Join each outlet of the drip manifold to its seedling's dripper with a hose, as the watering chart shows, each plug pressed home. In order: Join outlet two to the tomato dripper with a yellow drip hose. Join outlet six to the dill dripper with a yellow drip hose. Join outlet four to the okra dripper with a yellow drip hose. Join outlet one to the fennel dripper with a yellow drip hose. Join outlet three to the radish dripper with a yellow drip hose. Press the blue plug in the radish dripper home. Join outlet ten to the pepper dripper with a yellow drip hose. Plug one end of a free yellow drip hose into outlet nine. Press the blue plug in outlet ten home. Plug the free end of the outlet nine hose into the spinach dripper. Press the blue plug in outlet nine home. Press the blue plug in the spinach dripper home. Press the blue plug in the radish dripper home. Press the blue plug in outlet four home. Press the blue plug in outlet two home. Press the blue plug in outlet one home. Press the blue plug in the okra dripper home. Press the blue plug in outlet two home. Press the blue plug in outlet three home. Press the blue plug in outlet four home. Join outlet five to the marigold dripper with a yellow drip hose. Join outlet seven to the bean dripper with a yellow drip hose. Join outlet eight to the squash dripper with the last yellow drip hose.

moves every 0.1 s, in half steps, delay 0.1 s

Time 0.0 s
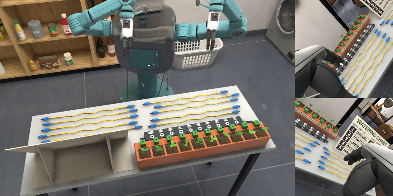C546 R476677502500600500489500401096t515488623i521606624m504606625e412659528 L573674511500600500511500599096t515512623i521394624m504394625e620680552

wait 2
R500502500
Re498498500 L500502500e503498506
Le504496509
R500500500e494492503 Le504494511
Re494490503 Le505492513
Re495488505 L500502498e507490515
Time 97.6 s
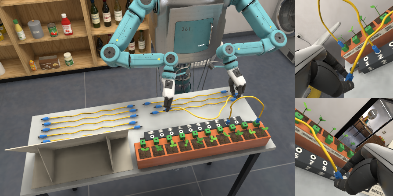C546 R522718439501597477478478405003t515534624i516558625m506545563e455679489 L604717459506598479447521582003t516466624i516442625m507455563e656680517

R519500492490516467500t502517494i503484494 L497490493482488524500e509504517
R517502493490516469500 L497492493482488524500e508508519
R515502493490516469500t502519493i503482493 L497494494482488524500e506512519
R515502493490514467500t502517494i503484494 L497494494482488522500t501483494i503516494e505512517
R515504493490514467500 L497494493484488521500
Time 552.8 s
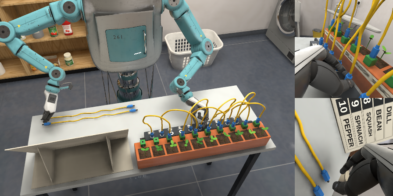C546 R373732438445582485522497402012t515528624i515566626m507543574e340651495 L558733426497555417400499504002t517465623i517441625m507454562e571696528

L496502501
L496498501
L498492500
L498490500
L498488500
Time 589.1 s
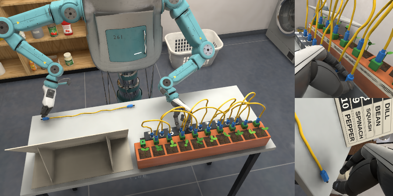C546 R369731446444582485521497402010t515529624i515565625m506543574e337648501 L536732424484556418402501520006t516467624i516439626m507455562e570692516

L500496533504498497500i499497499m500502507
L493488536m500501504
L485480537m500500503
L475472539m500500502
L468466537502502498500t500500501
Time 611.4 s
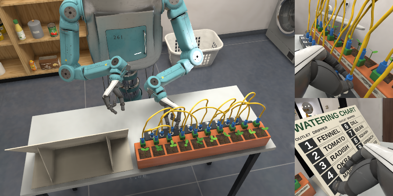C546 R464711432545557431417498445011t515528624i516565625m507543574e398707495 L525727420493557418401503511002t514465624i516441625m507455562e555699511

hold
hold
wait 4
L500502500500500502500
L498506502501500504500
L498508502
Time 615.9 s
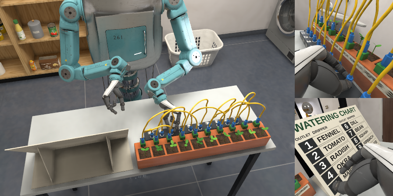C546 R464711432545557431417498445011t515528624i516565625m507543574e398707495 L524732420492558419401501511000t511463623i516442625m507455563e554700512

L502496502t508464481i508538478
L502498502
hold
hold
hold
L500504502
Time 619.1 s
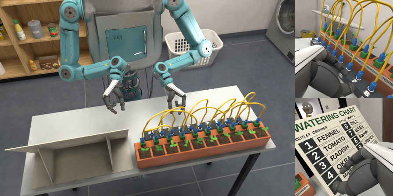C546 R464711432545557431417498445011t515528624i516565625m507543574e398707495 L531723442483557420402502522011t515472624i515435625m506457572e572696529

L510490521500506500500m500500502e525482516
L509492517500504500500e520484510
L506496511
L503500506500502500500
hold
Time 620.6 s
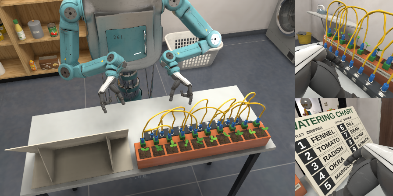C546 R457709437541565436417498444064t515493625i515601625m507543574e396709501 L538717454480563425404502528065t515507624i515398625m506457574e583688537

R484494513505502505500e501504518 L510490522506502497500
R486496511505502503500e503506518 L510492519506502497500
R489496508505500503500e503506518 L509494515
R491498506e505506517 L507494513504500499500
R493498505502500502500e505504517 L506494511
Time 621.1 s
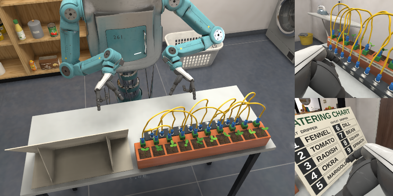C546 R454708440539569439417497444071t515488623i515605624m507543574e396710506 L540715459480567428404503529071t515512623i515395624m506457574e586684540

R496498503
hold
hold
hold
hold
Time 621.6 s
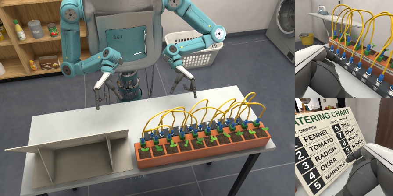C546 R453707440539569439417498444071t515488623i515605624m507543574e397710507 L541715460480567428404503529071t515512623i515395624m506457574e587684540

hold
hold
hold
hold
hold
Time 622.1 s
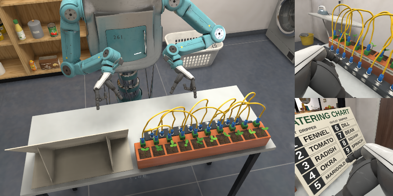C546 R453707440539569439417498444071t515488623i515605624m507543574e397710507 L541715460480567428404503529071t515512623i515395624m506457574e586684540

hold
hold
hold
hold
hold
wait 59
done
